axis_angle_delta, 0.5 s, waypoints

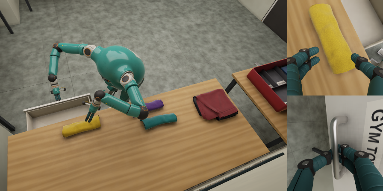R 549 -165 677, 34 68 -64, 28 58 77, 0, tips 0 -4 143, 12 0 144, -12 1 144. L 493 234 926, 39 -18 -90, -78 -59 -21, 66, tips 0 42 145, 12 -41 147, -12 -41 147. Base. Camera 736 854 2130, -45 -32 -83, -68 73 8

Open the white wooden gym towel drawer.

right position: -0.7 -1.4 0.2; thumb: 0.0 2.1 -1.4; index: 0.0 -1.6 -1.0; middle: 0.0 -1.5 -0.9
left position: -0.1 0.0 0.0; gripper: 6.6; thumb: 0.0 0.0 0.0; index: 0.0 0.0 0.0; middle: 0.0 0.0 0.0
base: 0.0 0.0 0.0
